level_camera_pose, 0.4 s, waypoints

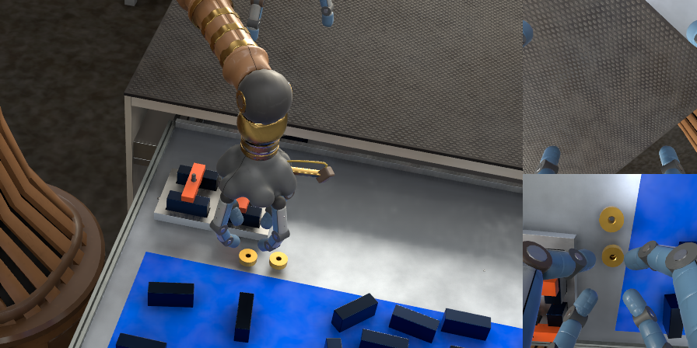R 73 1067 1022, 0 100 0, -77 0 -64, 50, tips 0 -35 179, 35 0 179, 0 35 179, -35 0 179. L 94 871 1424, 0 100 0, -33 0 -94, 195, tips 0 110 179, 110 0 179, 0 -110 179, -110 0 179. Camera 1147, 6 68 74, 100 -8 0
R518767506500600500423500436050t500500500i500500500m500500500r500500500 L523718606500600500467500406195t500500500i500500500m500500500r500500500

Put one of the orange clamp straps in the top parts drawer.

R517761517500600500420500439050m500499500
